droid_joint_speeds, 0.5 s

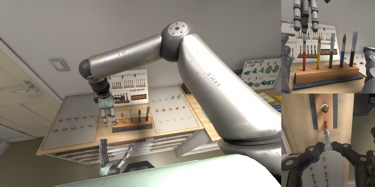R joints 111 -10 -110 86 -68 25 6, 445 122 209, -6 -1 -100, -100 -1 6, 8, tips 0 -14 145, 23 77 145, 0 12 146, -23 78 145. L joints -61 -8 2 119 -40 45 67, 268 95 164, 90 -32 31, -33 -94 0, 126, tips 0 76 145, 23 -74 147, 0 -74 147, -23 -74 147. Torso joints 837. Base. Head -8 48. Camera 130 -10 702, 66 -9 -74, -14 -99 0

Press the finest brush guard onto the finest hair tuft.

[-0.04, 0.00, -0.03, -0.01, 0.02, -0.04, 0.00, 1.00, 0.000, 0.000, 0.000, 0.000, 0.000, 0.000, 0.000, 0.000, 0.000, 0.000, 0.000, 0.000, 0.00, 0.00, 0.00, 0.00, 0.00, 0.00, 0.00, 0.00, 0.000, 0.000, 0.000, 0.000, 0.000, 0.000, 0.000, 0.000, 0.000, 0.000, 0.000, 0.000, 0.000, 0.000, 0.000, 0.000, 0.00, 0.00]
